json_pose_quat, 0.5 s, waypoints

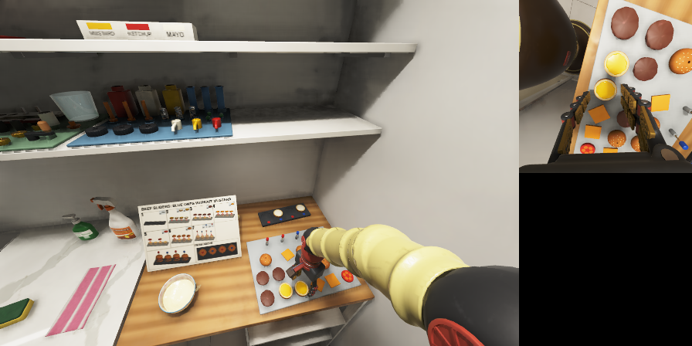R 368 4 65, 1 -1 -100, 87 49 0, 65. Base. Camera 60 188 807, 82 -3 -57, -4 -100 0
{"arm": {"position": [0.368, 0.004, 0.065], "rotation": [0.004, 0.506, 0.863, -0.001], "gripper": 0.065}, "base": [0.000, 0.000, 0.000]}

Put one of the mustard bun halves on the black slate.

{"arm": {"position": [0.367, 0.005, 0.055], "rotation": [0.001, 0.506, 0.863, -0.001]}}
